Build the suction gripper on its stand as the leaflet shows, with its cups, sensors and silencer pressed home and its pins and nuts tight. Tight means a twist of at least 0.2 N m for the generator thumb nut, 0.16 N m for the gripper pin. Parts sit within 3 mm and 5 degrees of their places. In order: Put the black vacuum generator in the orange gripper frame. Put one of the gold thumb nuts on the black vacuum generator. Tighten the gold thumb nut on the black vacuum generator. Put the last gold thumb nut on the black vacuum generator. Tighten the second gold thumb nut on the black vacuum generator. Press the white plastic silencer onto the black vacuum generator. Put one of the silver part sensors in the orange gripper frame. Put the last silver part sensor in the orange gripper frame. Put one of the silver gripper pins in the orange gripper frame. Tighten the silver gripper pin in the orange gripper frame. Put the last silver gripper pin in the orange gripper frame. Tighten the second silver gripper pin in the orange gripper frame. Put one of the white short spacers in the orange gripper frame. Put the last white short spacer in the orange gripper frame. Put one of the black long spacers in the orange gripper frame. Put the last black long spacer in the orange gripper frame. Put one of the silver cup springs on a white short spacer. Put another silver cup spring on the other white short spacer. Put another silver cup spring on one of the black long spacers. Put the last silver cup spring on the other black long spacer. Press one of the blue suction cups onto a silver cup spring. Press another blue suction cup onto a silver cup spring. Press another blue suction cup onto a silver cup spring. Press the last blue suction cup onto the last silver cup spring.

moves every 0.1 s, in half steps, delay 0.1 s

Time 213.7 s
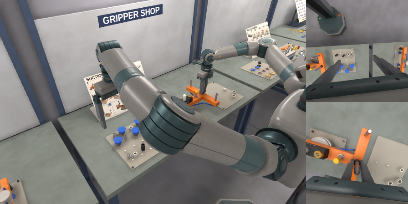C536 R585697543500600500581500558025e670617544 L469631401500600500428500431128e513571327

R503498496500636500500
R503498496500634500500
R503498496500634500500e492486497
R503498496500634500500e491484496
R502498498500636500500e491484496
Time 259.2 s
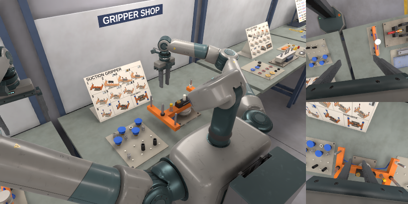C536 R516669521501600500575500566043e599616500 L385631391500600500418500443128e417572312

R401500417500528502494
R403504418500528500500
R405514420500530502500
R407524420500530502500
R412530421500530502500
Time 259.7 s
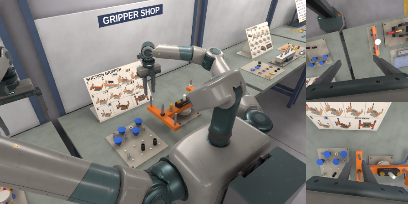C536 R491672501500600500589500545037e576614497 L385631391500600500418500443128e416571312

R414540422500530500500
R420550425500530500500
R427566430500528502500
R436578440500528502500
R448592450500530502500
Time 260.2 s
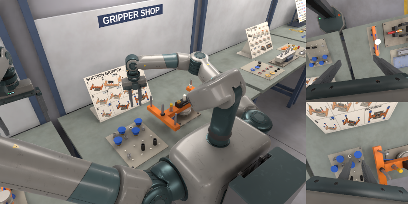C536 R473684485500600500597500523037e558619492 L385631391500600500418500443128e416571312

R458598460500530502500
R472598473500530502500
R484590485500530502500
R495570495500530502500
R499548496500528500500e491524496
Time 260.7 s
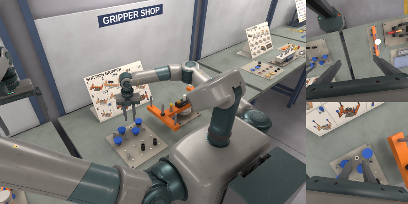C536 R466704480500600500600500502037e551629490 L385631391500600500418500443128e417571312

R500524498502518500500e492512497
Re492504497
R502502498
hold
hold
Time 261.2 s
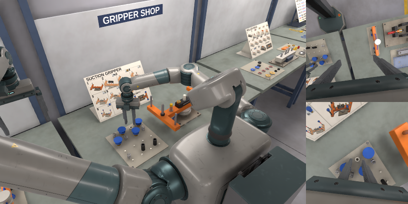C536 R466709479500600501600500492037e550632490 L385631391500600500418500443128e416571311

hold
hold
R506496501
hold
hold
R504498501
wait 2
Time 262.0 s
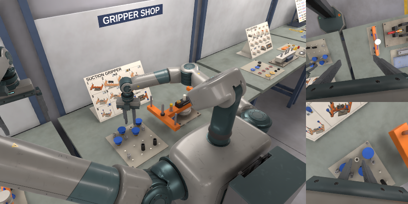C536 R466708480500600501600500492037e551632490 L385631391500600500418500443128e416571312

R502512500
R502526500
R502540500
R502544498
R502542498
R500532498
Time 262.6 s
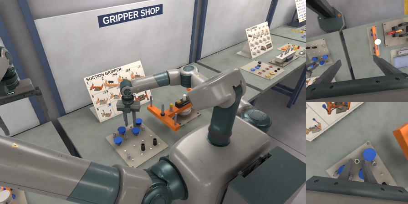C536 R466715480500600500600500492037e550635490 L385631391500600500418500443128e416571312

R500518498
hold
hold
hold
R504498501500500500463
